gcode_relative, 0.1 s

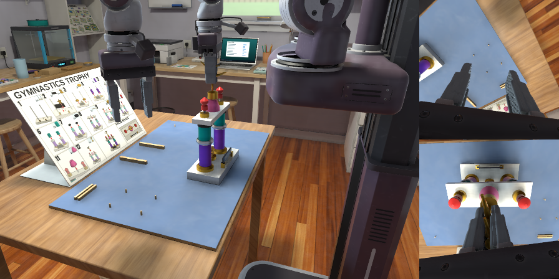R 314 -8 287, -3 -1 -100, -15 99 0, 10. L 380 292 276, 0 0 -100, 71 70 0, 53. Base. Camera 40 790 471, 30 -86 -40, -94 -33 0

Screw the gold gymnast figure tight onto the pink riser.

T1 G91 G1 X0.0 Y0.0 Z0.0 A0.0 B0.0 C-2.1 S50.2
